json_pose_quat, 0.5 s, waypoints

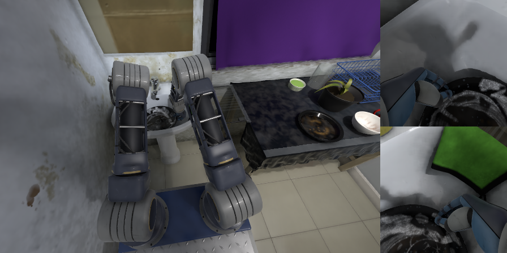R 756 -6 743, 27 58 -77, 1 -80 -60, 0, tips 13 35 103, 16 46 104, 3 45 105, -11 43 102. L 756 205 742, 27 -58 -77, -1 -80 60, 0, tips 13 -36 102, 16 -47 104, 3 -46 105, -10 -45 103. Camera 136 -10 1462, 59 -8 -81, -14 -99 0
{"right": {"position": [0.756, -0.006, 0.743], "rotation": [0.312, -0.940, 0.037, -0.131], "gripper": 0.000, "thumb": [0.013, 0.035, 0.103], "index": [0.016, 0.046, 0.104], "middle": [0.003, 0.045, 0.105], "ring": [-0.011, 0.043, 0.102]}, "left": {"position": [0.756, 0.205, 0.742], "rotation": [0.312, 0.940, 0.036, 0.132], "gripper": 0.000, "thumb": [0.013, -0.036, 0.102], "index": [0.016, -0.047, 0.104], "middle": [0.003, -0.046, 0.105], "ring": [-0.010, -0.045, 0.103]}}

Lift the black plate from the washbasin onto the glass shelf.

{"right": {"position": [0.744, -0.010, 0.795], "rotation": [0.309, -0.945, 0.049, -0.091], "thumb": [0.017, 0.062, 0.088], "index": [0.016, 0.029, 0.096], "middle": [0.004, 0.035, 0.099], "ring": [-0.010, 0.038, 0.100]}, "left": {"position": [0.746, 0.201, 0.795], "rotation": [0.309, 0.945, 0.048, 0.091], "thumb": [0.016, -0.058, 0.089], "index": [0.017, -0.032, 0.097], "middle": [0.004, -0.034, 0.099], "ring": [-0.010, -0.040, 0.100]}}
